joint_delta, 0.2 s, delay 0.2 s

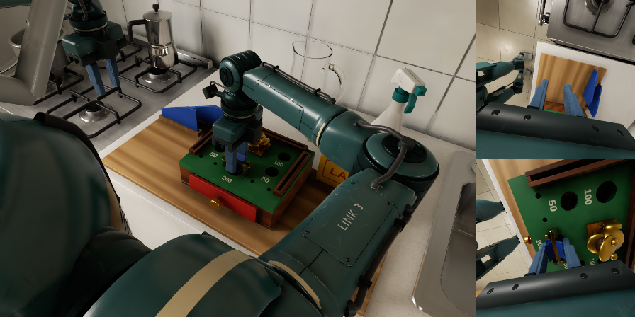R joints 84 13 -88 86 87 -91 -17, 450 3 1016, -5 0 -100, 100 0 -5, 29. L joints 116 68 -107 113 -79 93 -46, 404 314 1118, 0 0 -100, 100 0 0, 31. Torso joints 480. Base. Camera 18 -277 1515, 61 39 -69, 55 -83 2

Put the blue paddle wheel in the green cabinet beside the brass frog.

R499500499501498502500517 B500500500
